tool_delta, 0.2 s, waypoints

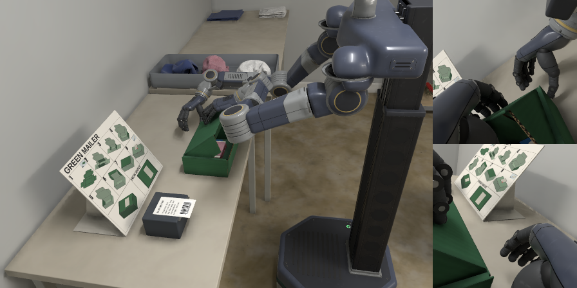R -156 756 1259, -2 87 -49, -81 -30 -50, 53, tips 16 12 125, 21 80 126, 4 81 125, -13 81 121, -28 83 109. L -49 696 1190, -30 95 3, 95 30 -11, 53, tips 17 -21 124, 21 -88 125, 4 -90 124, -12 -90 121, -27 -87 110. Base. Camera 812, -4 56 83, 100 8 0

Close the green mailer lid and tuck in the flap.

R500500501500500500501t502499500i500500500m500500500r500500500l500500500 L500504506496500500499t500505501i500505501m500502501r500501500l500499500 B500500500
